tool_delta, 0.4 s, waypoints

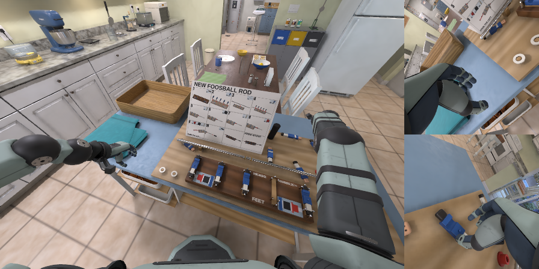R 609 539 434, -1 100 -2, 100 1 2, 21, tips 12 16 104, 12 63 105, 6 37 63, -8 34 55. L -297 473 297, 0 100 -1, -33 -1 -95, 38, tips 12 -14 104, 18 -65 105, 3 -65 105, -10 -65 102. Base. Camera 1412, 0 74 68, 100 0 0

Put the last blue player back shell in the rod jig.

R501498514500501500501t500500500i500501500m500500500r500500500 L499500500500500500501t500500500i500500500m500500500r500500500 B500500500
